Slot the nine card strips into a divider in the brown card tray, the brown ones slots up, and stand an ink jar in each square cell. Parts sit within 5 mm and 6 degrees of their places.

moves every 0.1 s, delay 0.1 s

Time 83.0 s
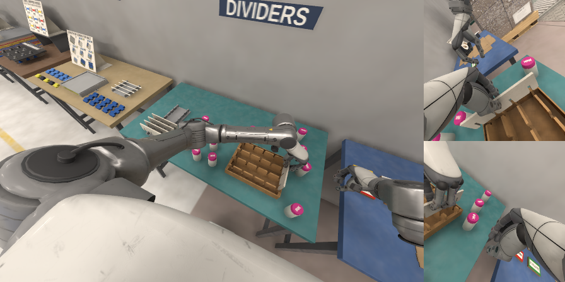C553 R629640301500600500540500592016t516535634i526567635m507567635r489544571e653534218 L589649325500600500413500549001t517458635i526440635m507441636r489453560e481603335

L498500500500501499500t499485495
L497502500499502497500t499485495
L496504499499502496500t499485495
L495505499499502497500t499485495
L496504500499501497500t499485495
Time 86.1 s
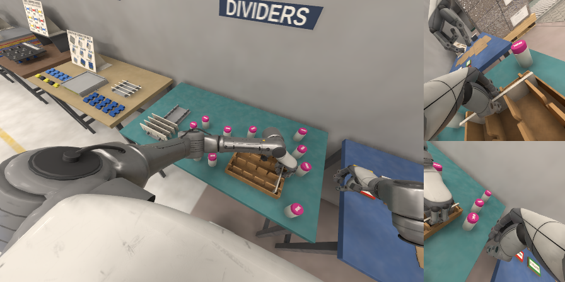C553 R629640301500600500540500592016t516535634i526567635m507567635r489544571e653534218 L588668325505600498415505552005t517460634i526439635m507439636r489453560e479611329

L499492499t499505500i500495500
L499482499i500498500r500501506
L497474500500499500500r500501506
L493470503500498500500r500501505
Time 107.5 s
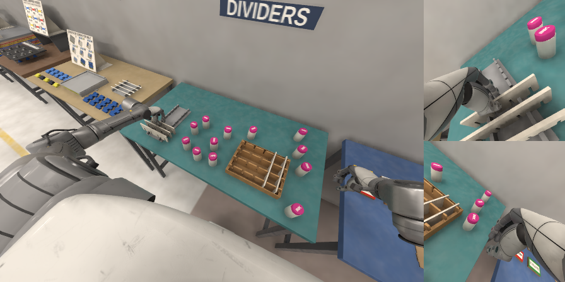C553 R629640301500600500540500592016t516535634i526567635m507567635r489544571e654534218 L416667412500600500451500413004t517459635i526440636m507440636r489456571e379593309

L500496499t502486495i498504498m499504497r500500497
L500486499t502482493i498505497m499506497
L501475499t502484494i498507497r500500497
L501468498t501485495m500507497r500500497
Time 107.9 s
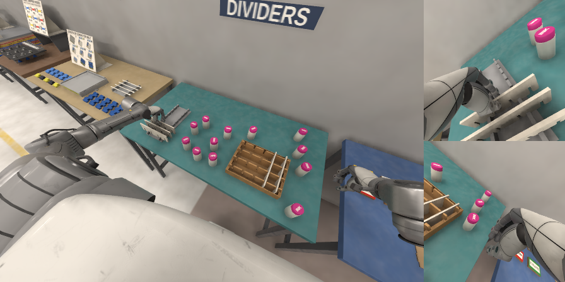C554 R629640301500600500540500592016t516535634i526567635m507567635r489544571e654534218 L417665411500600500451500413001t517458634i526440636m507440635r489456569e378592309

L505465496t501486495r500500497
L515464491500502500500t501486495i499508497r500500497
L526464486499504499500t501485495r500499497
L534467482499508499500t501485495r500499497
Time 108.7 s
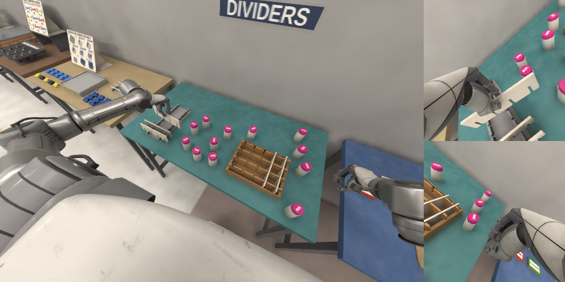C553 R629640301500600500540500592016t516535634i526567635m507567635r489544571e654534218 L434640403499600500439500421001t517458634i526440635m507440635r489455562e372580309

L542497478499514499500t501485495r500499499
L546501475500516499500t501486495
L549500475500516499500t501486495
L550501474500516499500t501485495
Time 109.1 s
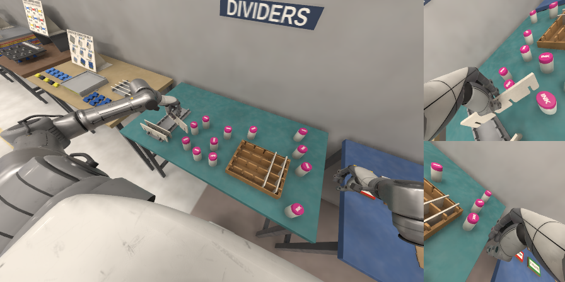C553 R629640301500600500540500592016t516535634i526567635m507567635r489544571e654534218 L449638396499600500426499432001t517458635i526440635m507440635r489454561e375581312

L550501474500517500500t501485495
L549501474500517500500t501485495
L549500474499517500500t501486495e524516517
L549500474499517499500t501486495
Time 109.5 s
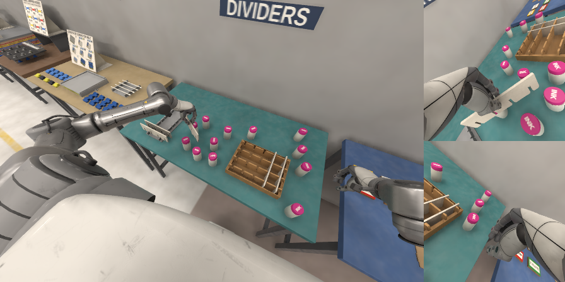C553 R629640301500600500540500592016t516535634i526567635m507567635r489544571e654534218 L469639386499600501412500452001t517458635i526440635m507440635r489454560e381587318

L549500474500516499500t501485495
L549501474500516499500t501485495
L549501474500517499500t501485495
L549500475500517499500t501486495
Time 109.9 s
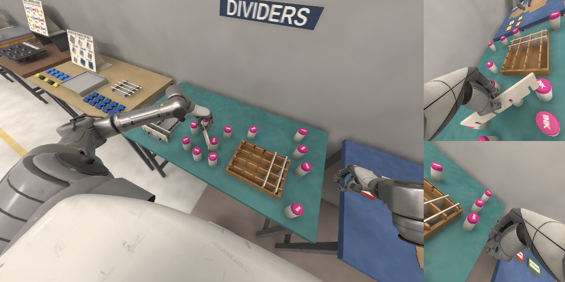C553 R629640301500600500540500592016t516535634i526567635m507567635r489544571e654534218 L493640374499600500403500477001t517458635i526440635m507440635r489454560e393593325

L549500474500516500500t501486495
L549501474499516500500t501485495
L549501474499516499500t501485495
L548501474500517499500t501485495
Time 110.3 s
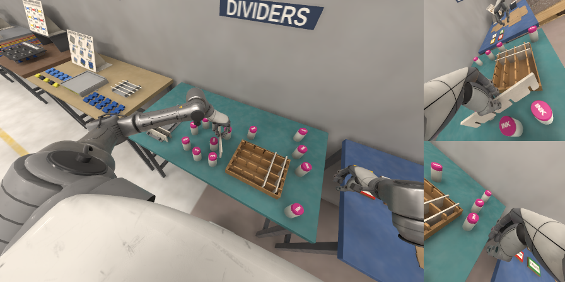C553 R629640301500600500540500592016t516535634i526567635m507567635r489544571e654534218 L513640364499600500400499501001t517458635i526440635m507440635r489454560e408598333

L547503475500516499500t501486495
L548505474500516499500t501486495
L548507475500516500500t501485495
L548507475500516500500t501485495
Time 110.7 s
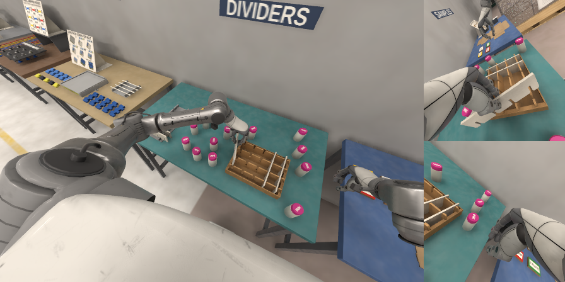C554 R629640301500600500540500592016t516535634i526567635m507567635r489544571e654534218 L534642354500600500403500524001t517458635i526440635m507440635r489454560e426601339

L547507475500516499500t501485495
L544507476500513499500t501485495
L540507478500510499500t501485495
L531505483t501486495
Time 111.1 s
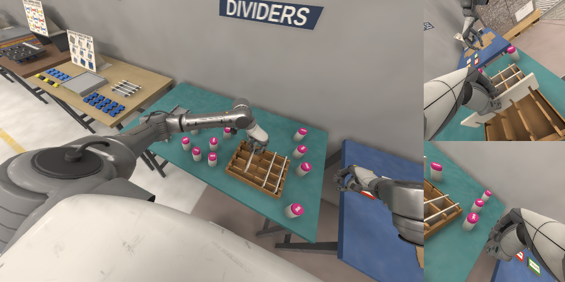C554 R629640301500600500540500592016t516535634i526567635m507567635r489544571e653534218 L554646344499600499411500545001t517458635i526440635m507440635r489454560e447602342

L520502488t501486495
L509500494501500499500t501485495
L503500497t501485495
Lt500485495
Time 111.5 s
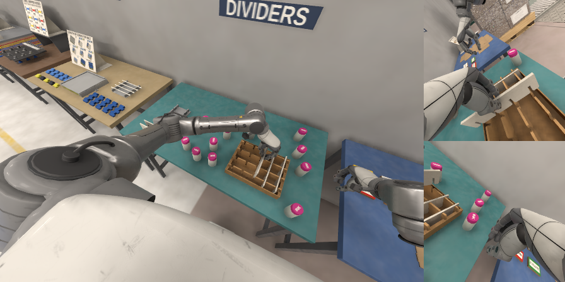C553 R629640301500600500540500592016t516535634i526567635m507567635r489544571e653534218 L564648339500600500413500549001t517458635i526440635m507440635r489454560e457603341

L499499499t500485495
Lt500485495
Lt500485495
Lt500485495
Lt500485495
L497499500t500485495
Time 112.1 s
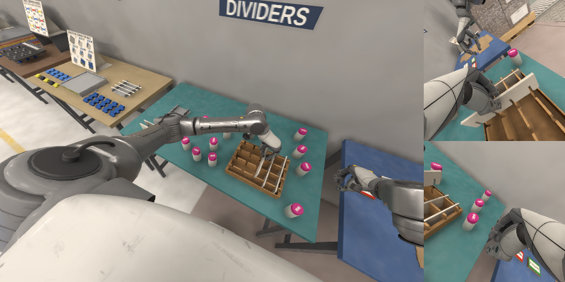C553 R629640301500600500540500592016t516535634i526567635m507567635r489544571e653534218 L565648338500600500413500549001t517458635i526440635m507440635r489454560e457603341

L496499500t500485494
L497499500t500485494
Lt500485495
Lt500486495
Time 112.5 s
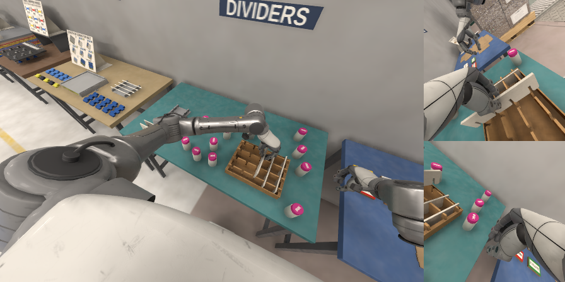C553 R629640301500600500540500592016t516535634i526567635m507567635r489544571e654534218 L564648339500600500413500549001t517458634i526440635m507440635r489454560e457603341

Lt500486495
L498501499500500499500t500485495i498507498
L496506500500500497500t500485495
L495509500500500496500t500485495
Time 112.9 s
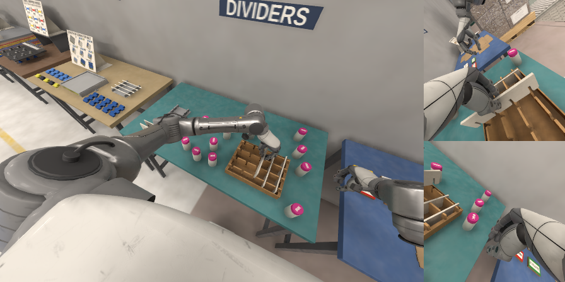C553 R629640301500600500540500592016t516535634i526567635m507567635r489544571e653534218 L564648339501600500413501549001t517458635i526440636m507440635r489454560e457603341

L495509500500500497500t500486494
L497508500500500498500t500486494
L498508500t500486495
L499509499t500485495
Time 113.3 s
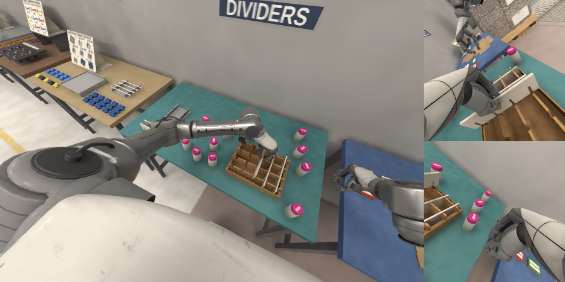C553 R629640301500600500540500592016t516535634i526567635m507567635r489544571e654534218 L563652339505600500413504549001t517458634i526440636m507440635r489454560e454606339

L499509499t500485495
L499512500t500485495
L498517500t500485495
L498520499t500485495
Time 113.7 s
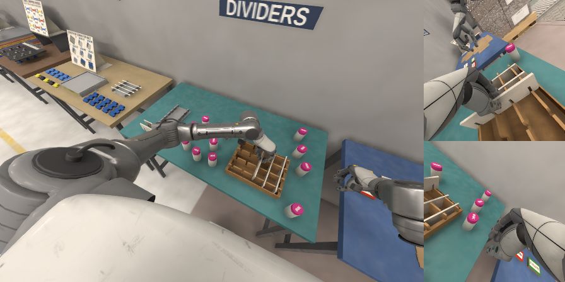C553 R629640301500600500540500592016t516535634i526567635m507567635r489544571e653534218 L563657339505600500413504549001t517458634i526440636m507440635r489454560e454607338

L499521499t500485495
L499519499t500485495
L498514499t500485495
L499509499t500485495
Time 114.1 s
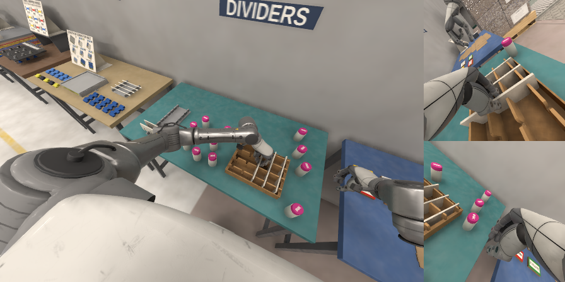C553 R629640301500600500540500592016t516535634i526567635m507567635r489544571e653534218 L563666339505600500413504549001t517458635i526440636m507440635r489454560e455610335

L499504499t500486495
L499502499t500486494
Lt500485494
Lt500486495
Lt500486495
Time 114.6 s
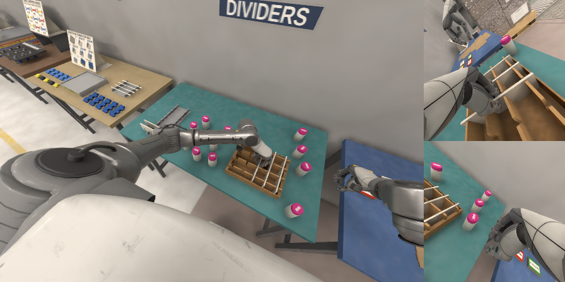C553 R629640301500600500540500592016t516535634i526567635m507567635r489544571e654534218 L563668339505600500413504549001t517458634i526441636m507441635r489454560e455611334

Lt500486495
Lt500492497i499504498m499504498
Lt500499500i500501500m500501500
Lt500501500i500499500m500499500
Li500499500
Li500498500m500498500
L498499500t500501500
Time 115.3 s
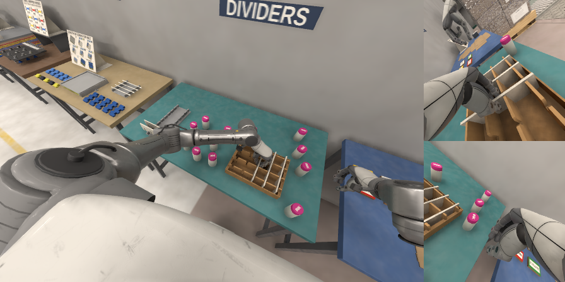C553 R629640301500600500540500592016t516535634i526567635m507567635r489544571e654534218 L563668339505600500413504549004t517460635i526440636m507440636r489454560e455611334

L498498500t499504500i500495500m500495500
L499497499t499507500i500494500m500494500r500502505
L499492499t499505500i500495500r500501506
L499482499i500498500m500498500r500501507
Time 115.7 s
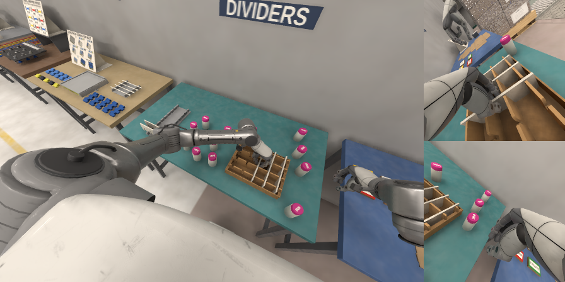C553 R629640301500600500540500592016t516535634i526567635m507567635r489544571e654534218 L563668339505600500413504549012t516463634i526435636m507435635r489455561e455611334

L497474500r500501506
L495470502500499500500
L486472506500496500500r500501503
L472479511499492500500
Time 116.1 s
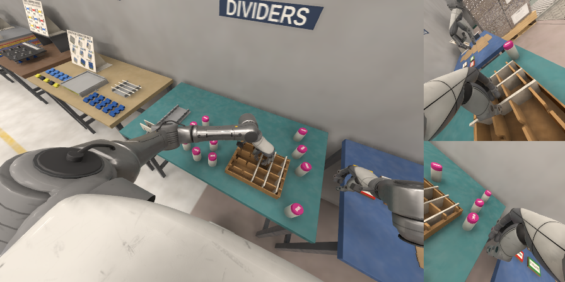C553 R629640301500600500540500592016t516535634i526567635m507567635r489544571e653534218 L562659339505600500413504549017t516466634i526433636m507433635r489456570e453608337

L459488517499488500500
L451494520499486501500e454503494
L448496521499485501500
L447498521500485501500
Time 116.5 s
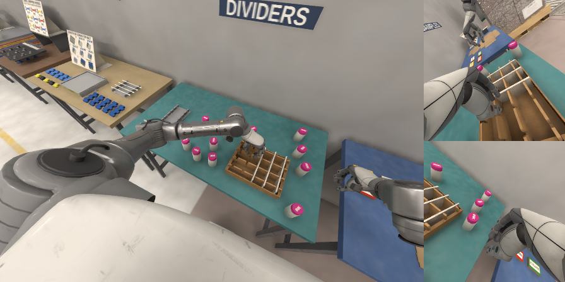C553 R629640301499600500540500592016t516535634i526567635m507567635r489544571e654534218 L548652346505600500406504535017t516466635i526433636m507433635r489457571e438608337

L448498522500485501500
L448499522499485500500
L448498522499485500500
L448498522500485501500
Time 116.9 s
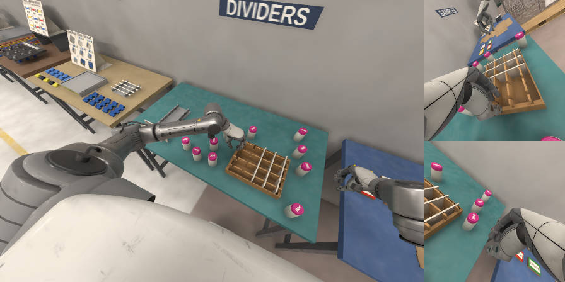C553 R629640301500600500540500592016t516535634i526567635m507567635r489544571e654533218 L529651353504600501401504516017t516466635i526433636m507433635r489457571e417606332

L448498522500485501500
L448500521500485501500
L448501522500485501500
L449502522500485501500
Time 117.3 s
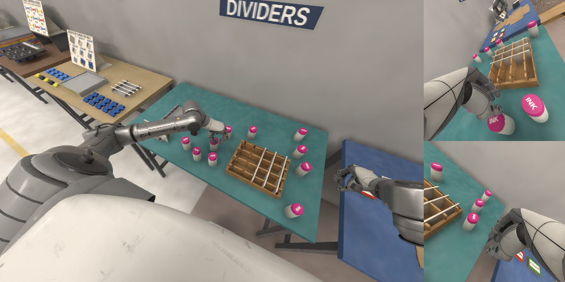C553 R629640301500600500540500592016t516535634i526567635m507567635r489544571e654534218 L505651364503600501400504492017t516466635i526433636m507433635r489457571e400602324

L449501522499485500500
L449501521499485500500e473490481
L449501521500485501500
L449502521500485501500
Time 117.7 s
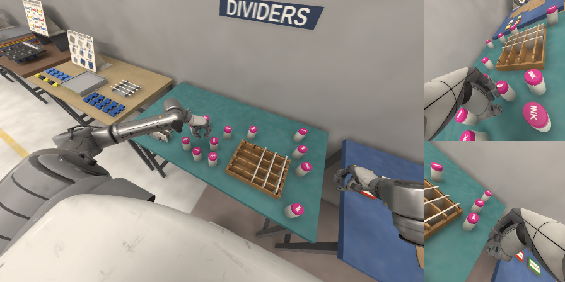C553 R629640301500600500540500592016t516535634i526567635m507567635r489544571e654534218 L487651372503600501404503473017t516466635i526433636m507433635r489457571e386597316

L449501522500485501500
L449501521500485501500
L449502521500485501500
L449503521500485501500
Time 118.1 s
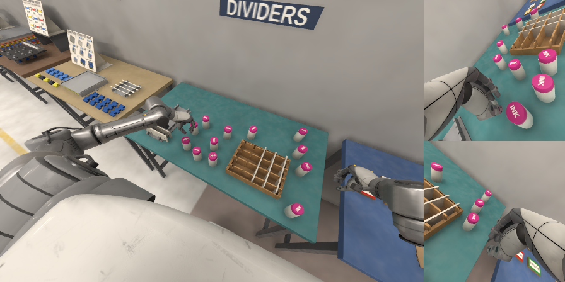C553 R629639301500600500540500592016t516535634i526567635m507567635r489544571e654534218 L463652382502600500413502450017t516466635i526433636m507433635r489457571e377591309

L449504522500484501500
L450504521500484501500
L449504521500485501500
L450504521501485501500
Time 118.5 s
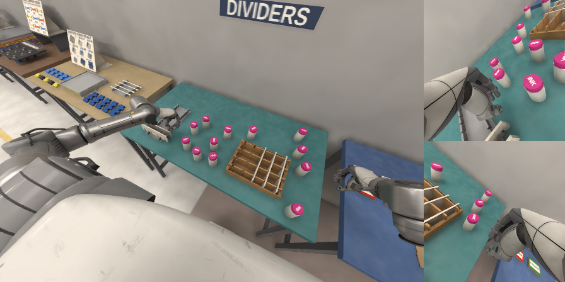C553 R629639301500600500540500592016t516535634i526567635m507567635r489544571e654534218 L441654391502600500427501432017t516466635i526433636m507433635r489457571e372587304

L451504520500485501500
L453503520500486501500
L460503517500488501500
L471502512500491501500
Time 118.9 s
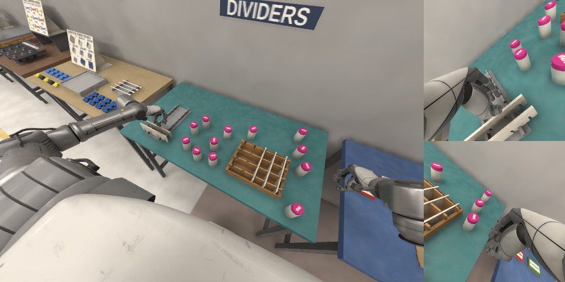C553 R629639301500600500540500592016t516535634i526567635m507567635r489544571e654534218 L421656400501600500443500418017t516466635i526433636m507433635r489457571e370585302

L482501506500495501500
L492500502501497501500
L497499500
hold
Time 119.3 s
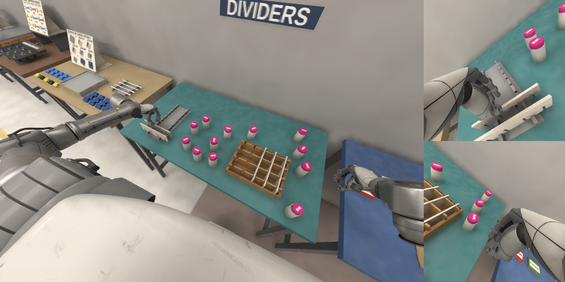C553 R629639301500600500540500592016t516535634i526567635m507567635r489544571e654534218 L412657404501600500450500413017t516466635i526433636m507433635r489457571e370585302

hold
hold
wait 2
L502499498
hold
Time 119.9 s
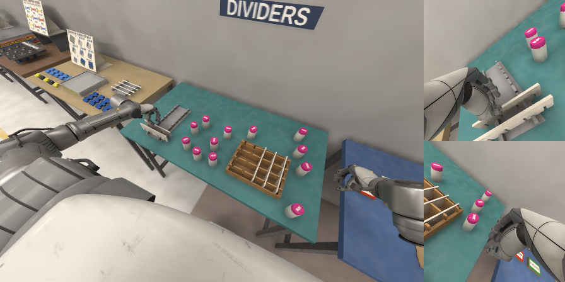C553 R629639301500600500540500592016t516535634i526567635m507567635r489544571e654534218 L412657404500600500451500413017t516466635i526433636m507433635r489457571e370585302

hold
hold
L501507499
L501515498
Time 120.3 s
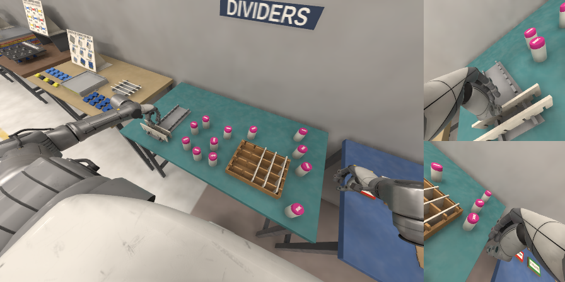C553 R629639301500600500540500592016t516535634i526567635m507567635r489544571e654534218 L412657404500600500451500413017t516466635i526433636m507433635r489457571e370585302

L501519498
L500518498
L500514499
L501508499
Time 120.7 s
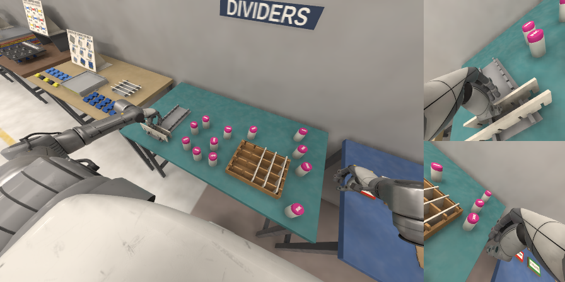C553 R629639301500600500540500592016t516535634i526567635m507567635r489544571e654534218 L412665404500600500451500413017t516466635i526433636m507433635r489457571e372589302

L500503499
hold
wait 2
Lt501496500i500505500m500504500
L500500499t501494500i500506500m500505500
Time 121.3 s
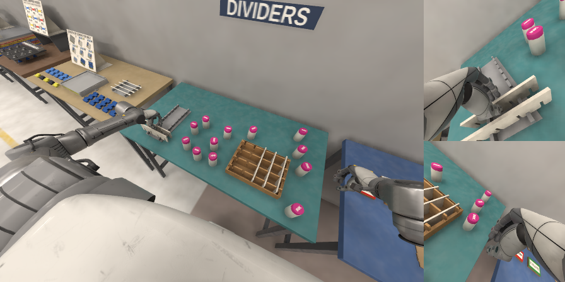C553 R629639301500600500540500592016t516535634i526567635m507567635r489544571e654534218 L412667404500600500451500413017t516466635i526433636m507433635r489457571e373591302

Li500506500m500506500
L501500499t501495500i500507500m500506500
L501500499t501495500i500506500m500506500
Lt500500499i499506500m500506500
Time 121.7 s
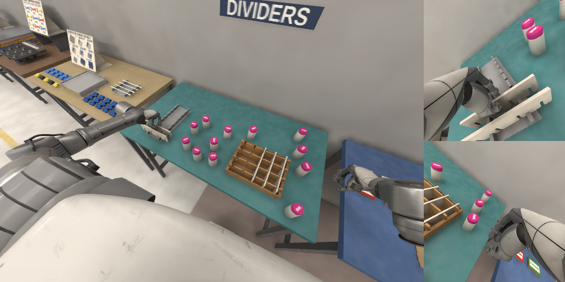C553 R629639301500600500540500592016t516535634i526567635m507567635r489544571e654534218 L412667404500600500451500413005t517461635i526440636m507439636r489457571e373591302

L500499498t501495498i499503498m499502498
L500496498t501488496i498505497m499503497r500499498
L500486499t502482494i498505497m499503497r500500497
L500475499t502483494i498507497m500505497r500500497
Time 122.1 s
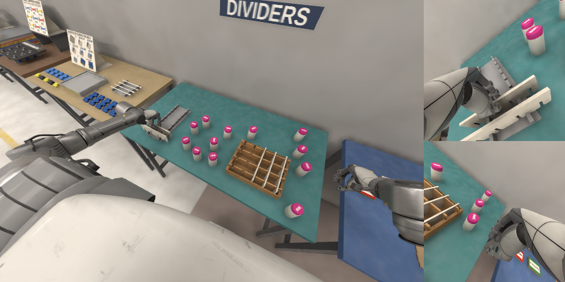C553 R629640301500600500540500592016t516535634i526567635m507567635r489544571e654534218 L413667404500600500451500413002t517461634i526442636m507442635r489457571e373591302

L501468499t501485495r500500497
L505465497t501486495m500506497r500500497
L515464492499502500500t501486495r500500497
L525464488499505500500t501486495r500500497
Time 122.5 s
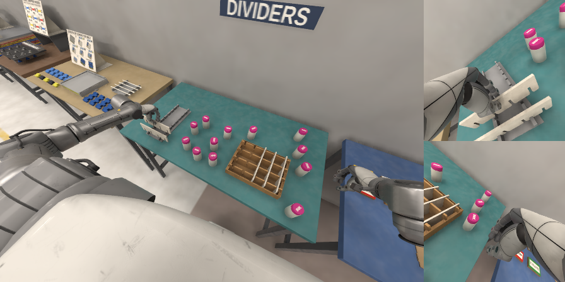C553 R629639301500600500540500592016t516535634i526567635m507567635r489544571e654534218 L413657404500600500451500413001t517459634i526441636m507441635r489456567e370585302

L534465485500509500500t501486495r500499497
L538468483500512500500t501486495r500499497
L537476483499513500500t501486495r500499497
L535485484499513499500t501486495r500499498
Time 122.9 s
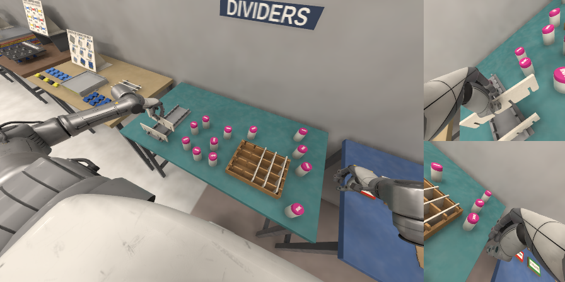C553 R629639301500600500540500592016t516535634i526567635m507567635r489544571e654534218 L424643399500600500443500418001t517459634i526442636m507441635r489456563e367577303

L538493483499514499500t501486495
L544498481500516499500t500486495r500498499
L549500479500517500500t500486495
L550501477500517500500t500486495
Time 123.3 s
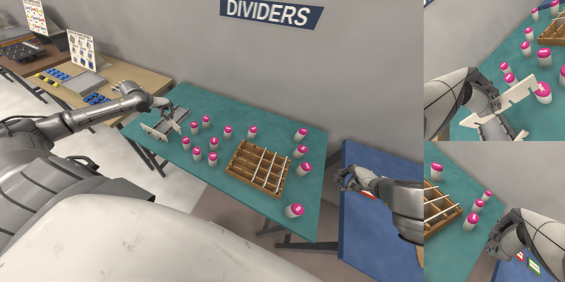C553 R629639301500600500540500592016t516535634i526567635m507567635r489544571e654534218 L442638392500600500426500432001t517459634i526442636m507441635r489454561e369577307

L551501477500518499500t500486495
L551501477499518499500t500486495
L551501477499518499500t500486495
L550501477500518499500t500486495
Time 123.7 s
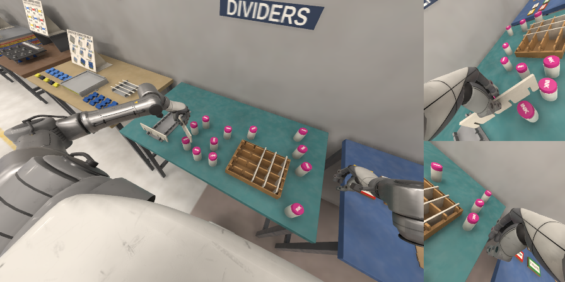C553 R629639301500600500540500592016t516535634i526567635m507567635r489544571e654534218 L464639383499600500412499453001t517459634i526442636m507441635r489453560e376582314

L550501477500518499500t500486495
L551500478500518500500t500486495
L551500478500518500500t500486495e535519522
L550501477500518499500t500486495
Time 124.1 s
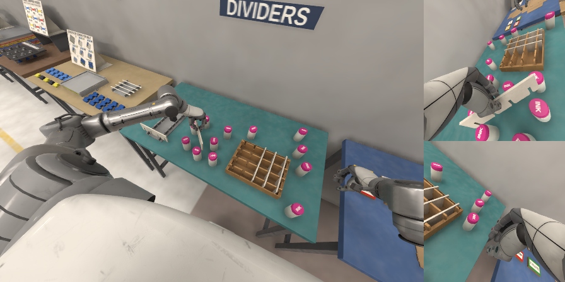C553 R629639301500600500540500592016t516535634i526567635m507567635r489544571e654534218 L485640374499600500403499478001t517459634i526442636m507441635r489453560e387589322

L550501477499518499500t500486495
L550501477499518500500t500486495
L550500478500518500500t500486495
L549501478500518499500t500486495
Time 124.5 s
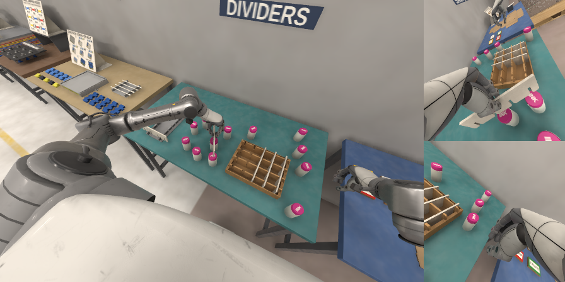C553 R629640301500600500540500592016t516535634i526567635m507567635r489544571e654534218 L506641365499600499400499504001t517459634i526442636m507441635r489453560e402595332

L547502479500517499500t500486495
L546504479500516499500t499486495
L546506479500516499500t499486495
L547509478500516499500t499486495
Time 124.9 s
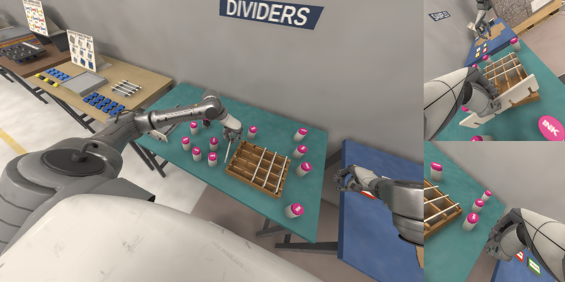C554 R629640301500600500540500592016t516535634i526567635m507567635r489544571e654534218 L526642356499600500404499529001t517459634i526442636m507441635r489453560e421598339

L546510479500514500500t499486495
L542509481500511500500t499486495
L532506485500506499500t499486495
L520504489t499486495
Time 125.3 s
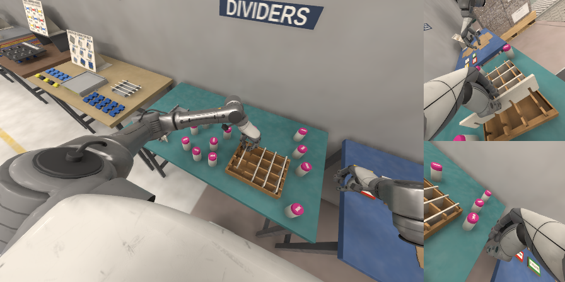C554 R629640301500600500540500592016t516535634i526567635m507567635r489544571e653534218 L546646348499600499412499548001t517459634i526442636m507441635r489453560e441601342

L509501494t499486495
L502500498t499486495
Lt499486495
Lt499486495
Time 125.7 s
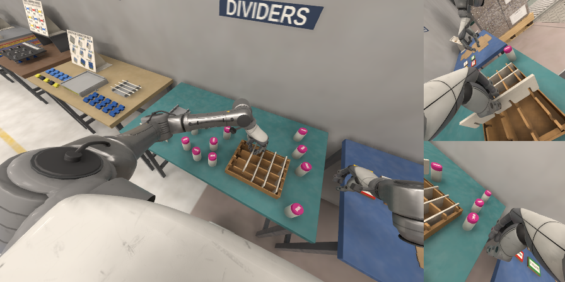C553 R629640301500600500540500592016t516535634i526567635m507567635r489544571e653534218 L552648346500600499413500549001t517459634i526442636m507441635r489453560e446602342

L499499499t499486495
Lt499486495
Lt499486495
Lt499486495
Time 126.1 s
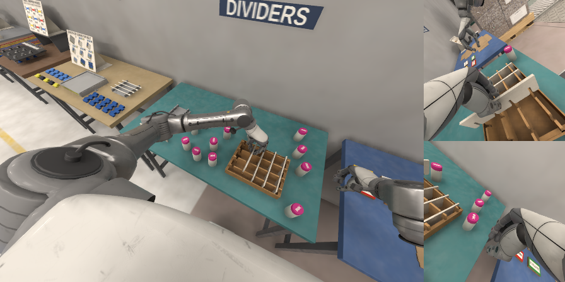C553 R629640301500600500540500592016t516535634i526567635m507567635r489544571e653534218 L552648345500600499413500549001t517459634i526442636m507441635r489453560e446602342

L497499500t499486495
L497499500t499486495
L497499500t498486495
Lt498486495
Lt498486496m499506498
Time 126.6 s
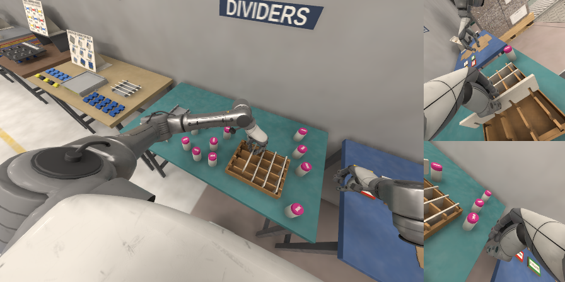C554 R629640301500600500540500592016t516535634i526567635m507567635r489544571e654534218 L552648346500600499413500549001t517459634i526442636m507441635r489453560e446602342

Lt498486496
L498501499500501499500t498486495
L496505500499500497500t498486495
L495509500499500496500t498486495
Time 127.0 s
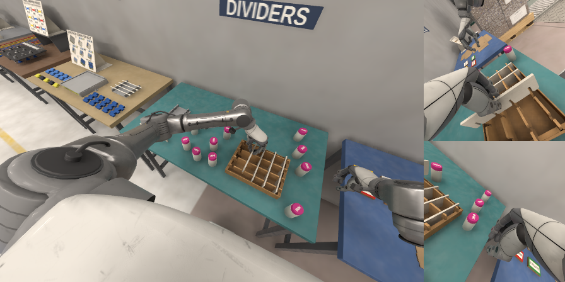C553 R629640301500600500540500592016t516535634i526567635m507567635r489544571e654534218 L551648346500600499413501549001t517459635i526442636m507441635r489453560e446602342

L495509500499500496500t498486495
L497508500t498486495
L498508499t498486495i499507498
L500509499t498486495
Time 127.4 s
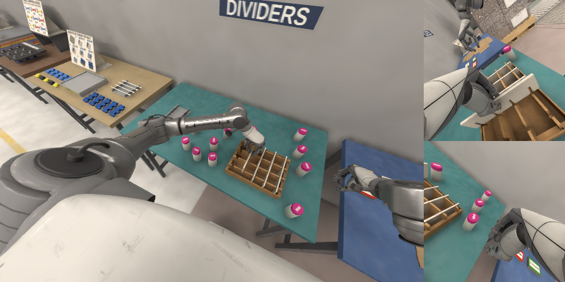C553 R629640301500600500540500592016t516535634i526567635m507567635r489544571e654534218 L550652346505600498413505549001t517459634i526442636m507441635r489453560e443605340

L499509499t498487495
L499511499t498487495i498507497
L498516499t498486495
L498520499t498486495
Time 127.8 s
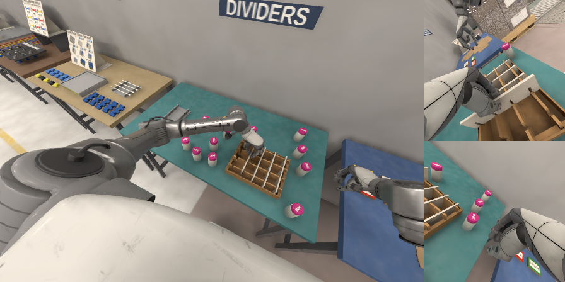C553 R629640301500600500540500592016t516535634i526567635m507567635r489544571e653534218 L550656346505600498413505549001t517459634i526442636m507441636r489453560e443606338

L499522499t498486495
L499520499t497486495
L499515500t497486495
L499509500t497486495
